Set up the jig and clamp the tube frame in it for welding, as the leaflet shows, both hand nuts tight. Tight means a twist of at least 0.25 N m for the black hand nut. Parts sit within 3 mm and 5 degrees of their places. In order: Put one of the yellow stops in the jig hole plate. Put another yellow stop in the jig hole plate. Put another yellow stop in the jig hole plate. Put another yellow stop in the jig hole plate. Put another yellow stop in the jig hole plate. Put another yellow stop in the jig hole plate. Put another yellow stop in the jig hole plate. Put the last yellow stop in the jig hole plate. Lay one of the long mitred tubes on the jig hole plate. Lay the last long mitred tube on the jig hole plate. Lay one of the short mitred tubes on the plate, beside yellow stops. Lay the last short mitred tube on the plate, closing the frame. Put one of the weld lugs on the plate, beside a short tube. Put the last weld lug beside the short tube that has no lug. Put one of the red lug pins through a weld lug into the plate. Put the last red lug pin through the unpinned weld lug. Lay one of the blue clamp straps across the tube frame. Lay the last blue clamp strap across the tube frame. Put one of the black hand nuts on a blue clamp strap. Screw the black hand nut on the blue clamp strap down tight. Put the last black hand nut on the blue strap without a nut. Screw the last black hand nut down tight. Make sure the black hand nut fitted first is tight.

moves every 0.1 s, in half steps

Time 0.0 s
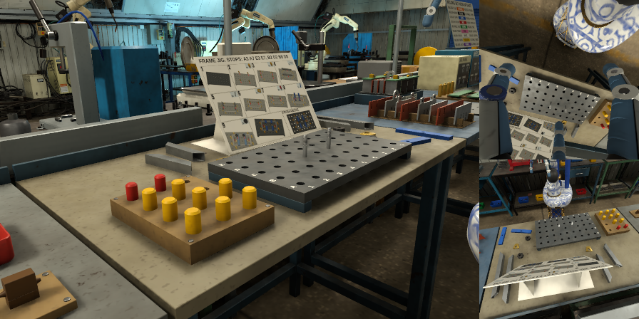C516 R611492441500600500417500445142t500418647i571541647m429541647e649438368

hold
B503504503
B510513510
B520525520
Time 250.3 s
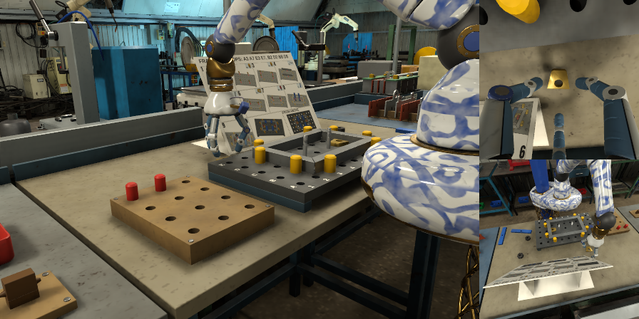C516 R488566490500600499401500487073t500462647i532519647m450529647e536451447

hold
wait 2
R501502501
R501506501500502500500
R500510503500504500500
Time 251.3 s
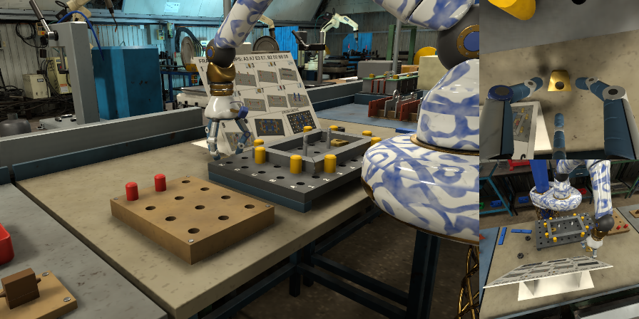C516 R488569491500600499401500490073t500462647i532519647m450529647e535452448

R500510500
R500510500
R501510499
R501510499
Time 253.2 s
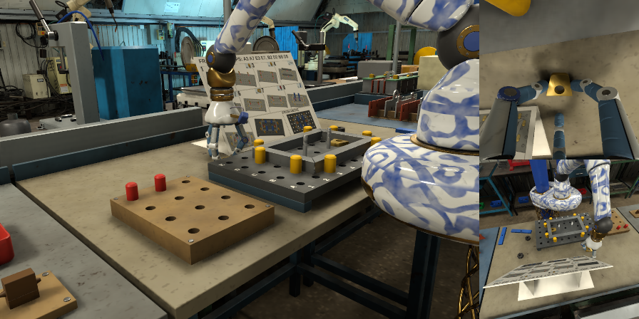C516 R488572491500600499401500490059t500472647i525515647m452528647e534454448

Rt500505499i492495498m498501500
Ri492494497
Rt500506498i493493496
Ri494492496
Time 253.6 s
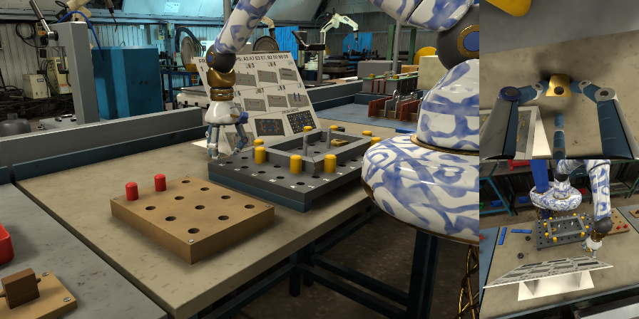C516 R488572491500600499401500490058t500473647i522515647m450529647e534454448

hold
hold
R500494500
R500488500
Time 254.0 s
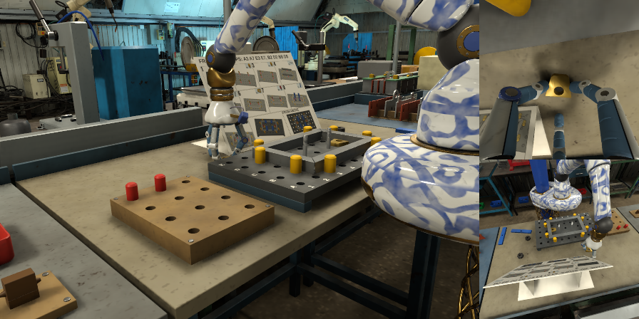C516 R488572491500600499401500490058t500473647i522514646m450529647e534454448

R500478500
R500472500
R500464500
R501460501
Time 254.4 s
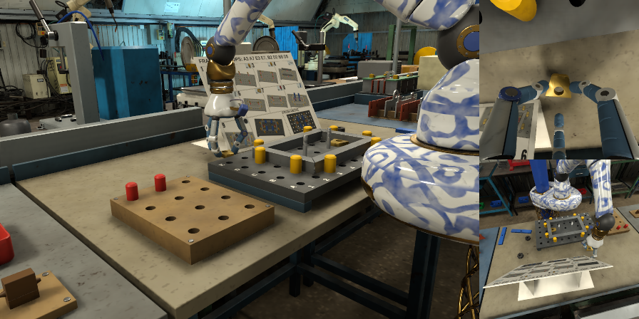C516 R488567491500600499401500490058t500473647i522514646m450529647e536451447

R501452501
R501446501
R503440497501496499500
R505438494501490499500
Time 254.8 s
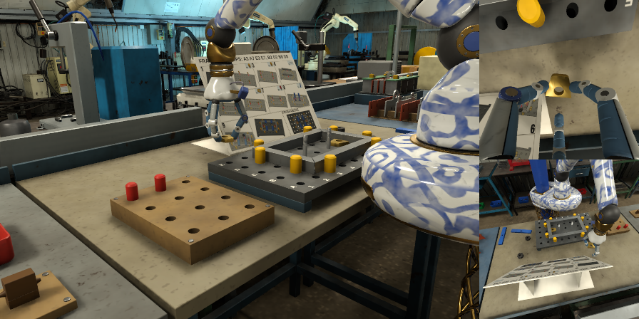C516 R488556491500600500401500489058t500473647i521514646m450529647e539445445

R509454490500482500500
R515474487500474500500
R521492484499472499500
R520496481499470499500
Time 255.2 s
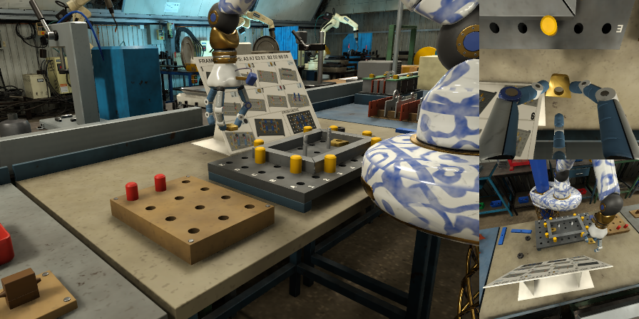C516 R491550488500600500404500473058t500473647i521514646m450529647e544440443

R519498482500470500500
R518498484500470500500
R519498485499472499500
R521498486499472499500
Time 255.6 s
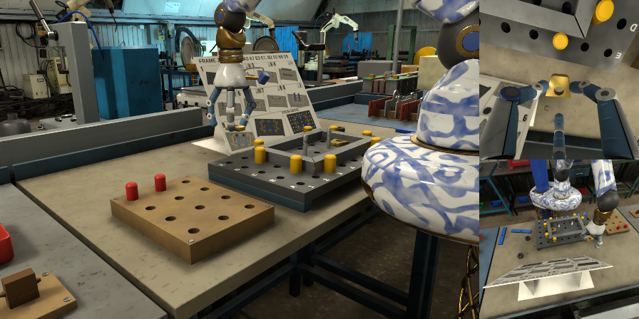C516 R495549485500600500412500453058t500473647i521514646m450529647e547437442

R519498485500470500500
R519496482500470500500
R518498484500470500500
R519498485500472500500
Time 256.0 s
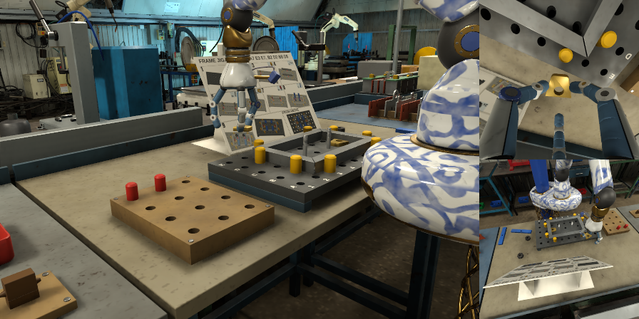C516 R498549481500600500424500435058t500473647i521514646m450529647e551434441

R521500484499472499500
R519498482499472499500
R519496485500470500500
R521496484500470500500
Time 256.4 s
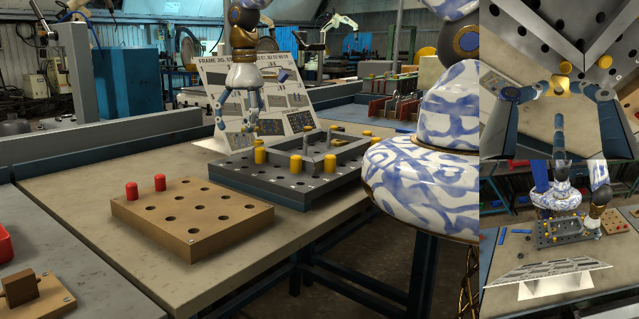C516 R502549478500600500439500421058t500473647i521514646m450529647e554431440

R521498484500470500500
R519500482500472500500
R519498482499472499500
R519496482499470499500
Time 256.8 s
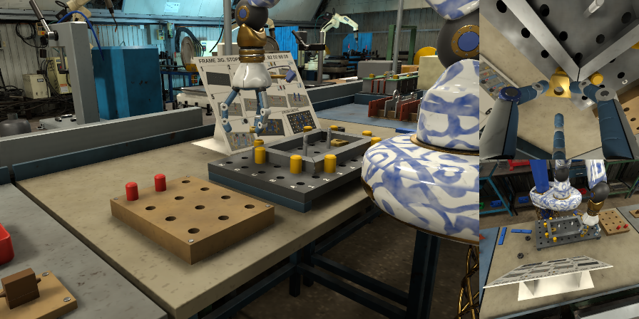C516 R506549474500600500457500410058t500473647i521514646m450529647e558429439

R518498484500470500500
R518498486500472500500
R519496485500472500500
R519496485500470500500
